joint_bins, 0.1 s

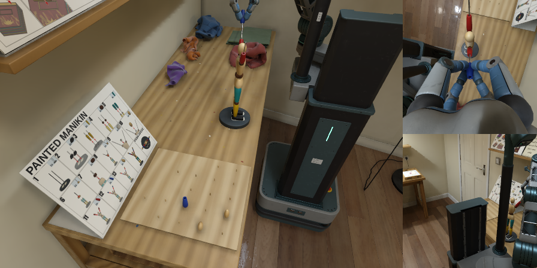R joints -61 -71 28 37 59 114 19, -160 437 420, -39 -10 -92, 47 83 -29, 13, tips 0 -16 157, 17 0 157, 0 15 158, -15 0 158. Torso joints 597. Base. Camera -1172 292 758, 70 21 -68, 29 -96 0

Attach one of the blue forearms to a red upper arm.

128 126 129 128 130 127 127 0 128 128 128 128 128 128 128 128 128 128 128 128 128 128 128 128
